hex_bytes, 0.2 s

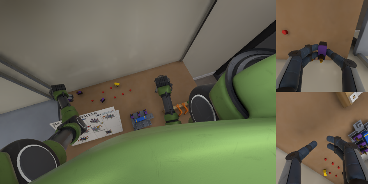R 165 834 371, -2 100 -4, -28 -4 -96, 25, tips 0 -22 146, 12 21 147, -12 21 147. L -589 911 306, 5 99 10, -98 7 -18, 15, tips 0 17 145, 12 -15 146, -12 -15 146. Base. Camera 1006, 0 93 38, 100 0 0

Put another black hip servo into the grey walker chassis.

800800800800800800CC78008008008008008008008008007955A677683064D486FF6800800800800800800800800800800800800
